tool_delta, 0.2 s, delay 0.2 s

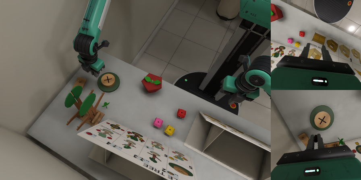R -188 777 482, -1 100 0, 83 1 -56, 12. L 349 666 298, -9 100 2, 95 9 -28, 42. Base. Camera 888, 1 89 45, 100 -1 0

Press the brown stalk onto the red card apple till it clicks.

R567612488499501563488 L499500500
